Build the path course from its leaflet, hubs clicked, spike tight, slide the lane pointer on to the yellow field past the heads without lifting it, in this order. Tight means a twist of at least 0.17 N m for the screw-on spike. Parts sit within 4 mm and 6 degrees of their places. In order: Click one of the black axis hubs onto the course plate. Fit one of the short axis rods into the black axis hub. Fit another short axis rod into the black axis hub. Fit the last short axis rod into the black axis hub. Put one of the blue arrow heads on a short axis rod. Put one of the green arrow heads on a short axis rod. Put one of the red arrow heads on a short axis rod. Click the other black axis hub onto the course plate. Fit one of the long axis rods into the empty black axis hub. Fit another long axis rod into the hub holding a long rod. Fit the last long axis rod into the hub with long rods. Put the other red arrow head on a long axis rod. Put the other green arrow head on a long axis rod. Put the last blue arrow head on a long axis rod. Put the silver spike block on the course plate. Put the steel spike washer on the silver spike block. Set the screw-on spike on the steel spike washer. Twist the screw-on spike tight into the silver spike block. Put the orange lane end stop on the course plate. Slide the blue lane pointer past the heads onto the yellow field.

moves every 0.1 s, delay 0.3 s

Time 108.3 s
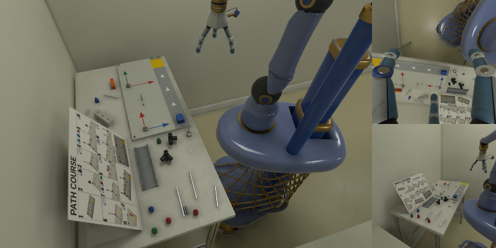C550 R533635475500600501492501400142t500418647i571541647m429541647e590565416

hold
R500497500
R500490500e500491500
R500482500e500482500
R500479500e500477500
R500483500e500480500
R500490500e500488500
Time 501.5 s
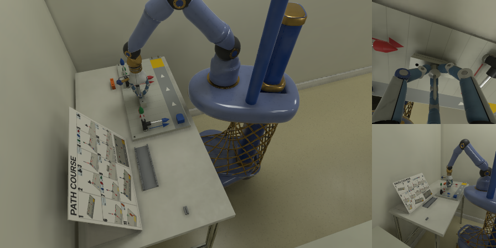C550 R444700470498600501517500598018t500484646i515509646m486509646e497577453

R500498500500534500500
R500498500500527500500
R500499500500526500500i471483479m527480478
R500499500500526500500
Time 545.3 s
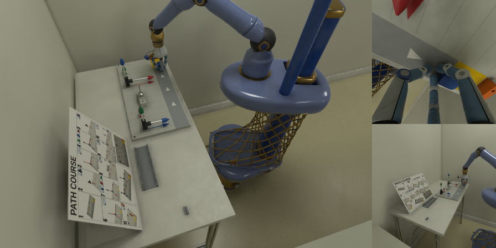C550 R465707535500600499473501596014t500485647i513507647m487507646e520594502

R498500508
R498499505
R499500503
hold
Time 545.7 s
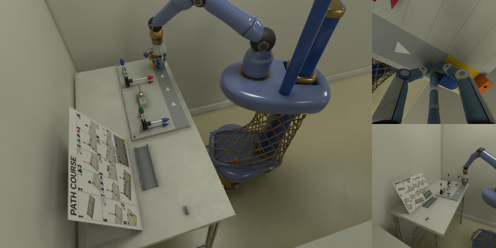C550 R464707540500600500473500596014t500485647i513507647m487507646e519596505

hold
R500499500
hold
hold
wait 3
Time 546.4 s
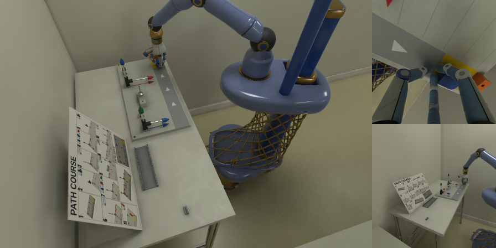C550 R464707540500600500473500596014t500485647i513507647m487507646e519596505

hold
R501496498
R502490495
R504476488e508484486
R506461481
R507449476
R507444476
R507444477
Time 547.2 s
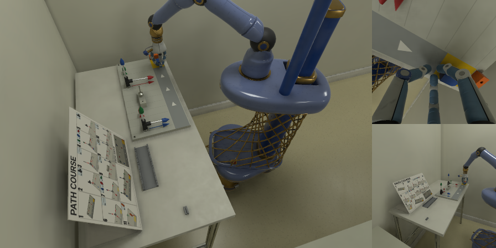C550 R465700537500600500473500596014t500485647i513507647m487507646e523590500

R507449478
R505463484
R502479491
R500491497
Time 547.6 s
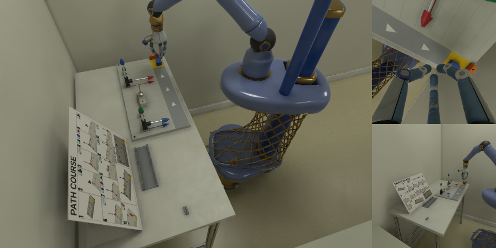C550 R468678527499600500473500596014t500485647i513507647m487507646e534577493

hold
hold
hold
Rt500498500i502502500m498501500
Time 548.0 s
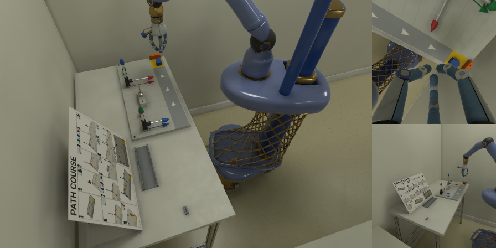C550 R469669524500600500473500596014t500485647i513507647m487507646e536575491

Rt500492500i507504500m493504500
Rt500487500i511507500m489507500
Rt500483500i515508500m485509501
Rt500483500i516509500m484509501
Rt500484500i515509500m485508500
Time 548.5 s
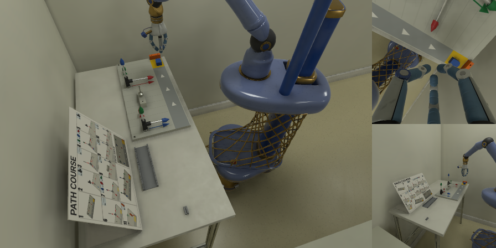C550 R469669524500600500473500596023t500480647i517509647m483509646e536575491

hold
hold
hold
hold
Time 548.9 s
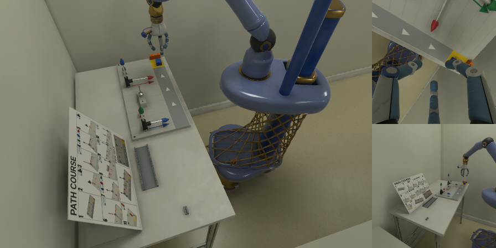C550 R468669524500600500473500596064t500460647i534520647m466519647e536575491

hold
hold
hold
hold
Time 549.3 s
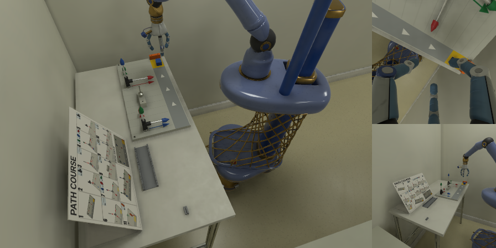C550 R468669524500600500473500596071t500457647i537522647m462521647e536575491

hold
hold
hold
hold
